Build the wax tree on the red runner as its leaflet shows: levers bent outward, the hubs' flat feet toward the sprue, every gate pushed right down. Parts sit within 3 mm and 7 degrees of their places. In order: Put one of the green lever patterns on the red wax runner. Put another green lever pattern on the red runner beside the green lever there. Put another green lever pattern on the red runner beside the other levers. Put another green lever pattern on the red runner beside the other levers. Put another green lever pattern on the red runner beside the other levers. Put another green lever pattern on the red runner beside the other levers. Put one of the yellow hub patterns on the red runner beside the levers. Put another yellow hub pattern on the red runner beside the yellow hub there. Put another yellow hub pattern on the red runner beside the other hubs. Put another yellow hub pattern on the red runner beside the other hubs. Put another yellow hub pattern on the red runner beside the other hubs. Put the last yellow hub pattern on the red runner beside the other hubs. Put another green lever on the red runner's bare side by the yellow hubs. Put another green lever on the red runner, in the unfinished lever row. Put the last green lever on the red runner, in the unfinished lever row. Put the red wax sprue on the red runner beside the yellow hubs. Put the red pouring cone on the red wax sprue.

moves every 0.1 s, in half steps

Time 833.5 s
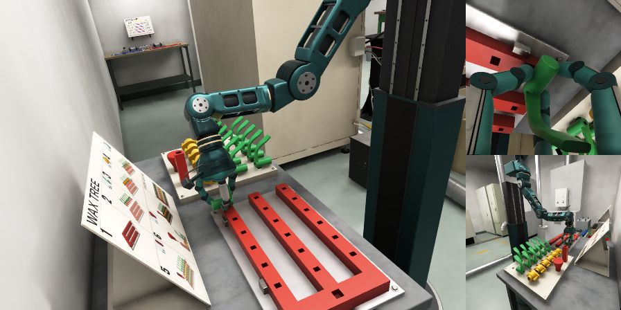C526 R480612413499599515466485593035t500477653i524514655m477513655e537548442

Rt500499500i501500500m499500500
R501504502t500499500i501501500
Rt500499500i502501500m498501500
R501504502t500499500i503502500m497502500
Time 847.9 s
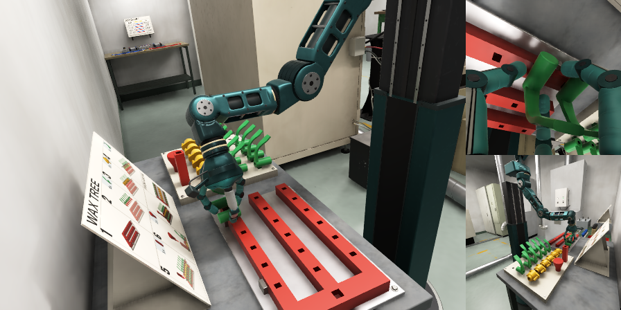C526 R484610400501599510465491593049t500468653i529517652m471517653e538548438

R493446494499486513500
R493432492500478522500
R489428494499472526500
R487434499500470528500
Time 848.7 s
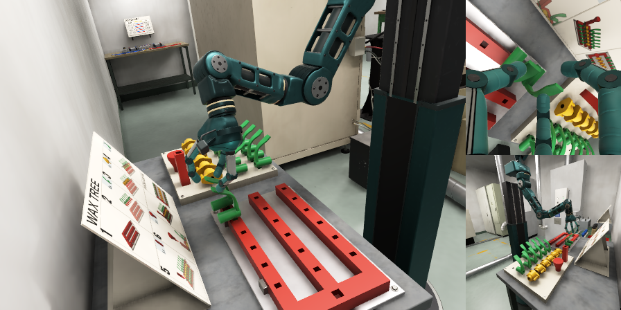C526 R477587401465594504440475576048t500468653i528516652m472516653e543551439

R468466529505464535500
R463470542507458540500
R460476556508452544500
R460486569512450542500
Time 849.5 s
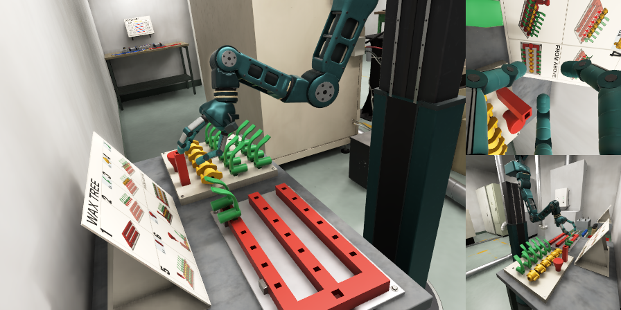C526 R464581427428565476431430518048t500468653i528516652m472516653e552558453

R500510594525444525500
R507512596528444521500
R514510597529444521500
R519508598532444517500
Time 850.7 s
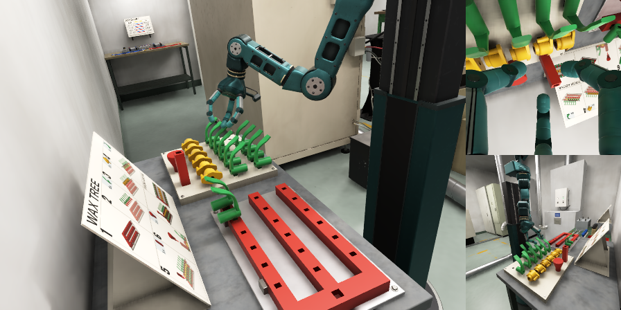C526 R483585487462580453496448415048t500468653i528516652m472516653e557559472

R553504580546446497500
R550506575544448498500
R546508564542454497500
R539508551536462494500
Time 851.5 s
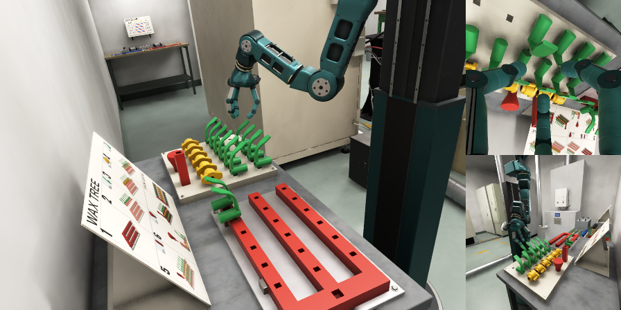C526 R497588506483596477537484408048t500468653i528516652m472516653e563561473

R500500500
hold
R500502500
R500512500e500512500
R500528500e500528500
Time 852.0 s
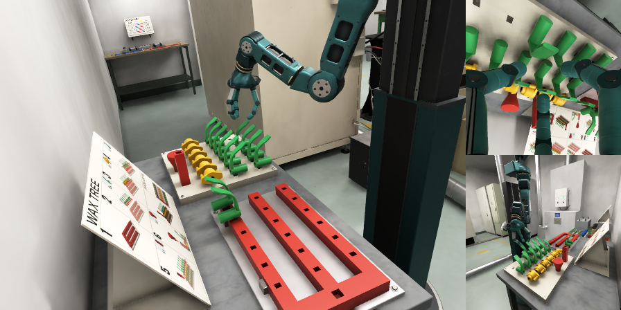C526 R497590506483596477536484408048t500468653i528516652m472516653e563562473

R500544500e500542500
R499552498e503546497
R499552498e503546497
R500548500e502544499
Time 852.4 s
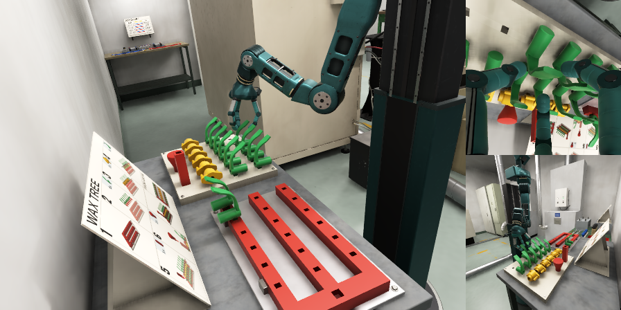C526 R497600506483596476536484408048t500468653i528516652m472516653e563571472

R500540500e498544501
R500526500e494538502
hold
hold
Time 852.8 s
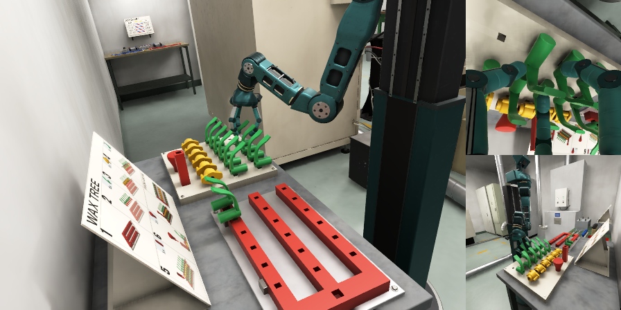C526 R497604506483596476536484408048t500468653i528516652m472516653e563578473

hold
hold
hold
R500504500506500498500
R502506499513500495500
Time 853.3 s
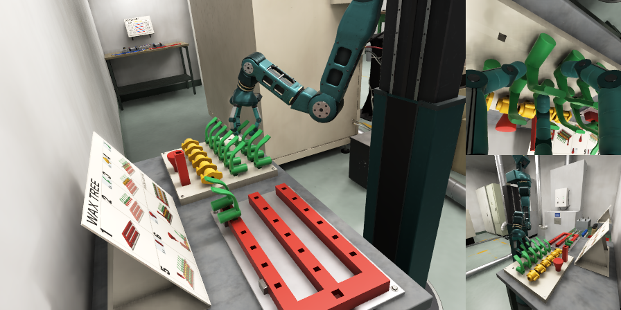C526 R497605506483596478536485408048t500468653i528516652m472516653e563578472

R501512497519500493500
R501518497521500492500
R501532497516500492500
R502540499510500494500
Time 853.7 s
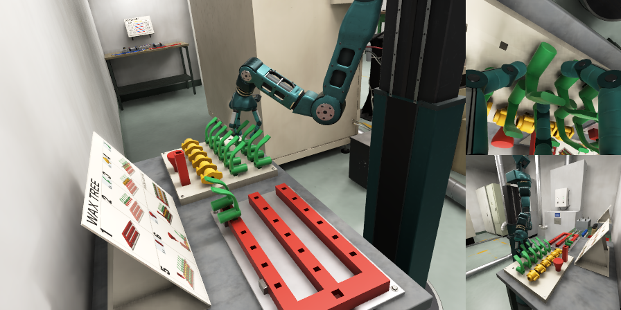C526 R497609506489599490536495407048t500468653i528516652m472516653e564578469

R499542503507502495500
R499538503
R498524501
hold
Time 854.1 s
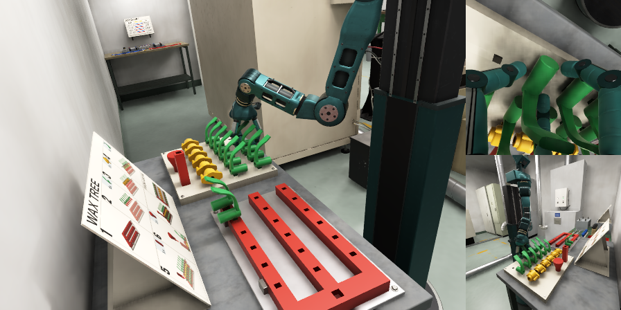C526 R497616506491599493535497406048t500468653i528516652m472516653e566579468

hold
hold
Rt500507501i496498501m504498501
hold
Rt500508500i496498501m505497501
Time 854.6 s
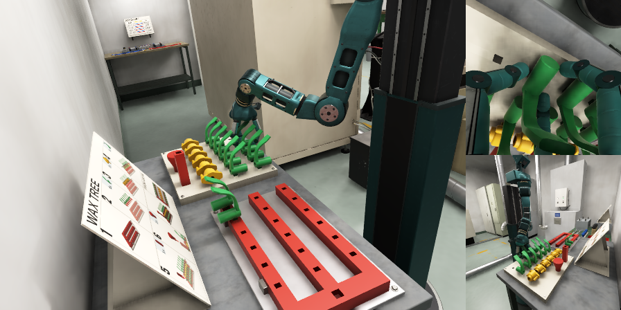C526 R497616506490599493535497406044t500471653i527516653m474515653e566579468

Rt500508499i495497500m506497500
Rt500511498i494497500m506496499
Rt500511497m507496498
Rt500513496i493496499
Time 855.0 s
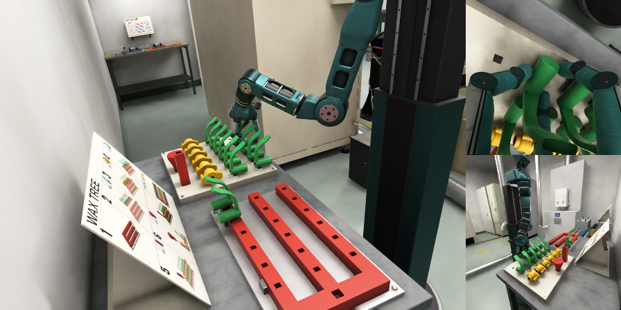C526 R497616506490599493535497406037t500476654i525514655m476514654e566579468

Rt500515494
Rt500516493
Rt500517492
hold
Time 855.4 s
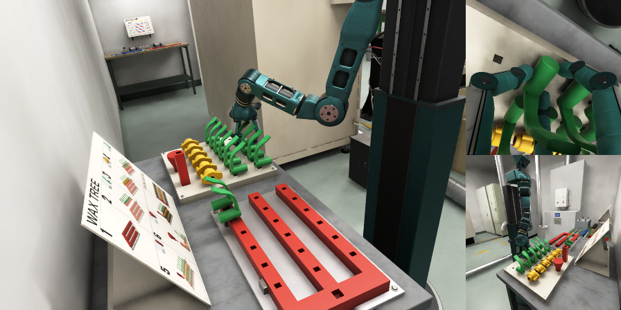C526 R497616506491599493535497406036t500477654i525514655m476514654e566579468

hold
R502490499
R502476499
R501466502
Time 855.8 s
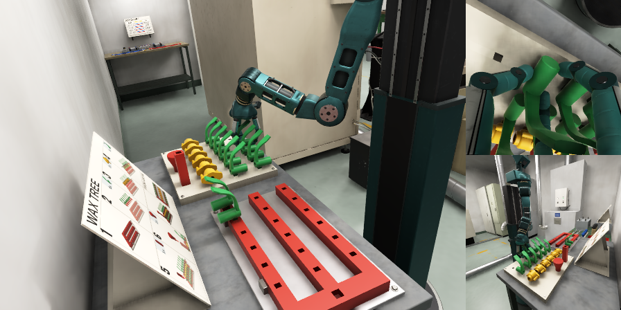C526 R497615506491599493535497406036t500477653i525514655m476514654e565579468

R501460502499500503500
R501446504494506507500
R502432506488512513500
R499420503482520520500
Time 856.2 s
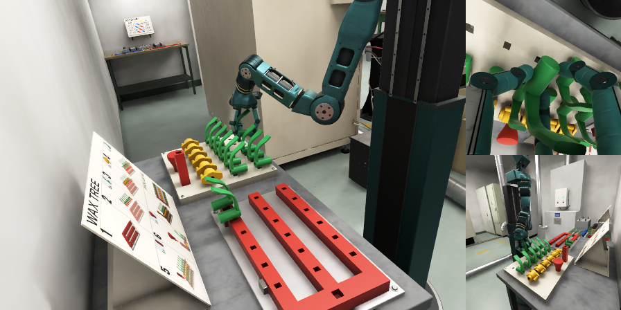C526 R497605507487599491533495406036t500477653i525514655m476514654e563578470

R497418493476528526500
R489422476469532531500
R482434460465536531500
R472450440460538530500
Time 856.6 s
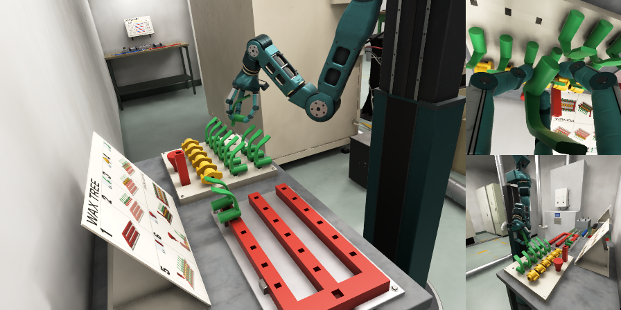C526 R495587502461589477512480403036t500477653i525514655m476514654e561577473

R462464425455540528500
R453478411454542524500
R448490404452542521500
R448500398453542516500
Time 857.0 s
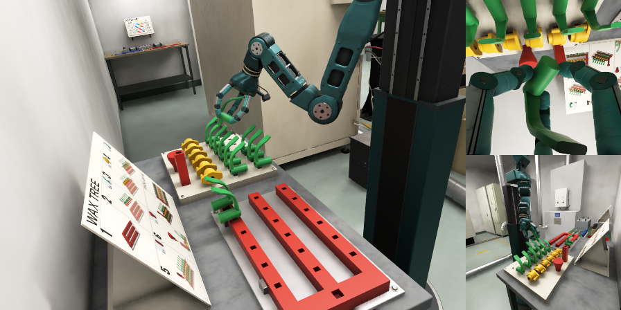C526 R485581484438571466491451413036t500477653i525514655m476514654e562578469

R449506397451542512500
R451508395452542508500
R452506392453542505500
R457506390454542503500
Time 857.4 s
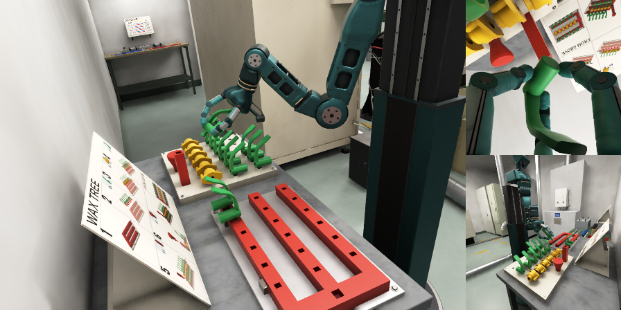C526 R474582463423555467473425440036t500477653i525514655m476514654e564579463

R463504388454542498500
R469504388455542494500
R473500386454544492500
R479500386455546489500
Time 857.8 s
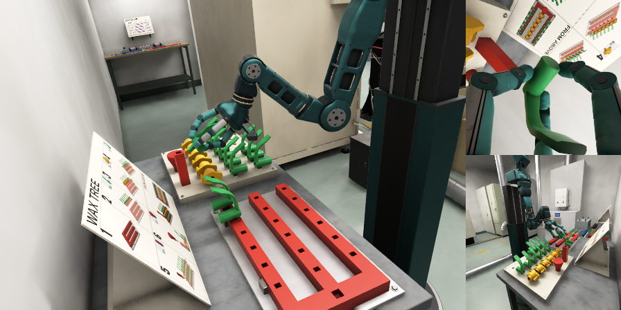C526 R467583440416548476457413477036t500477653i525514655m476514654e562578456

R486498387456546487500
R495496388459546482500
R502494390460546479500
R510492393461548477500
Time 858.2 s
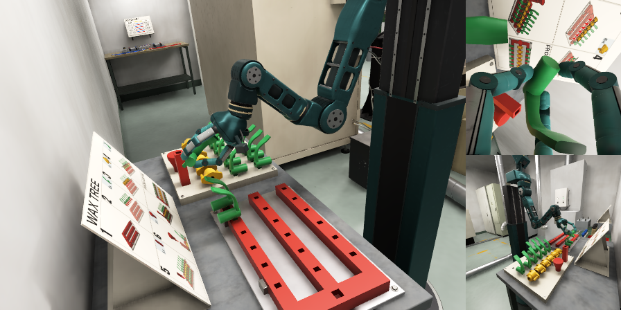C526 R466582417415553490447418519036t500477653i525514655m476514654e555575447

R519494398461548472500
R528494406464548469500
R533498412467548464500
R537504424471548460500
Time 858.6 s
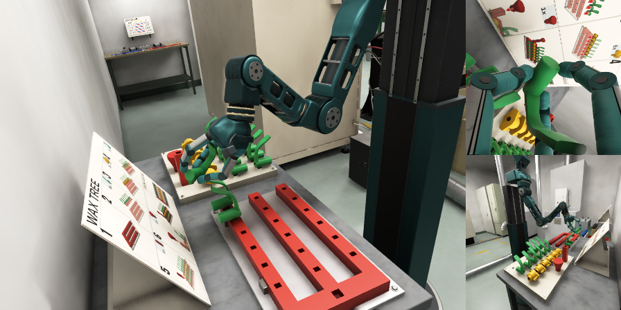C526 R470582400425566502444436553036t500477653i525514655m476514654e548570435

R539512434474546454500
R541526450479544450500
R540540465482542449500
R540556482485538446500
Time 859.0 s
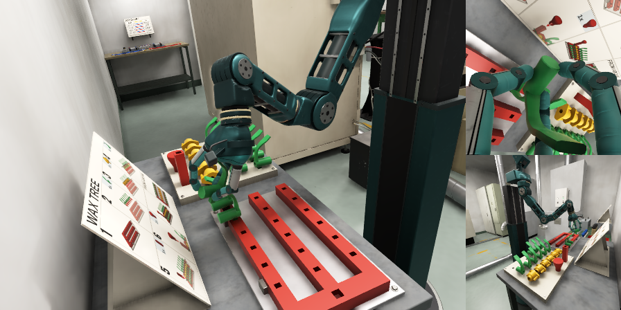C526 R480587386457590510452468581036t500477653i525514655m476514654e543564428

R538568494486536443500
R534574506491532448500
R526572511494524457500
R517558511495514472500
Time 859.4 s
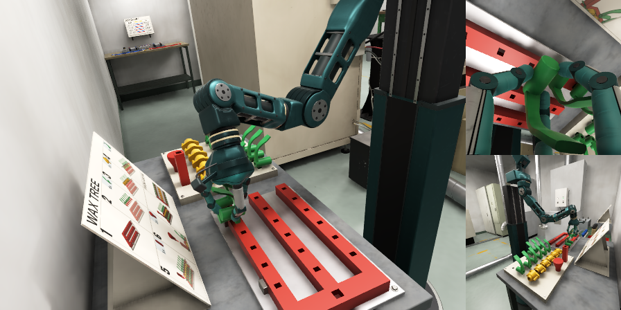C526 R488602386494599510464489593036t500477653i525514655m476514654e539562430

R508542505497506486500
R503522503499502496500
hold
hold
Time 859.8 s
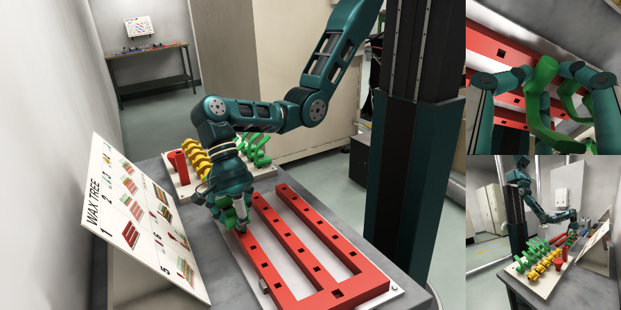C526 R490608387501600508466492594036t500477653i525514655m476514654e539563432

hold
R500500500501500502500
R499498498504500505500
hold
R499502498503498503500
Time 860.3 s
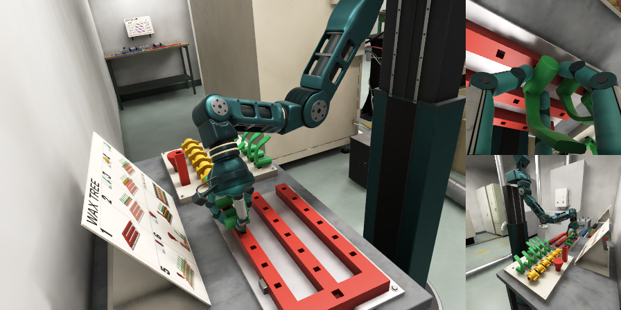C526 R490608387499599510466490594036t500477653i525514655m476514654e539563431

R500506500
R500510500
R501512502
R501512502
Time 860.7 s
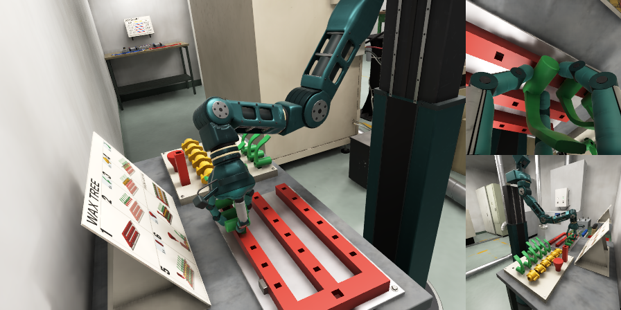C526 R490610387498599511465489593036t500477653i525514655m476514654e540563431

R500512500
R500512500
R500512500
R500510500
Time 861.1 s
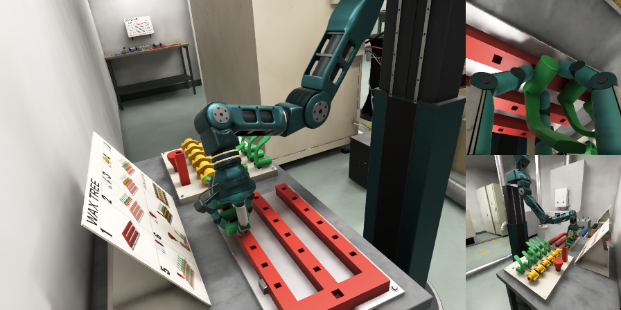C526 R490612387498599511465489593036t500477653i525514655m476514654e540564431

hold
hold
Rt500511496i495497499m504498499
Rt500503499i499499500m501500500
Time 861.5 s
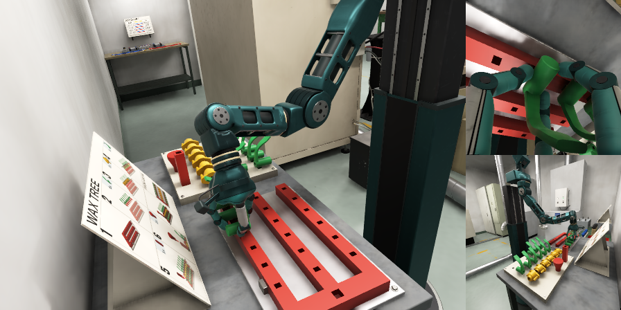C526 R490612387498599511465489593036t500477653i525514655m476514654e540564431

R501502502t500499500i501500500m499500500
R499502503t500499500i501501500m499501500
Rt500499500i502501500m498501500
Rt500499500i503502500m497502500
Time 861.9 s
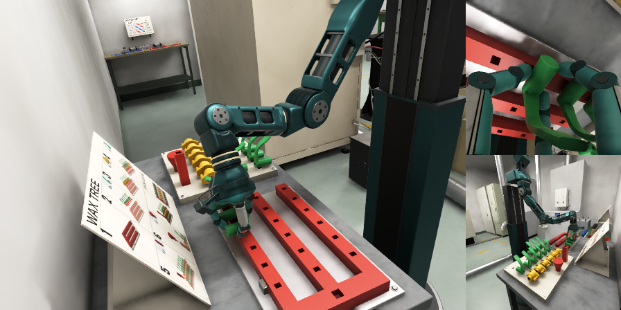C526 R489613387498599511465489593040t500474654i526515656m475515654e540564431

Rt500494499i505503498m494503499
Rt500491498m494504498
Rt500494499i501501498m498501499
R500496500t500498499m501499499
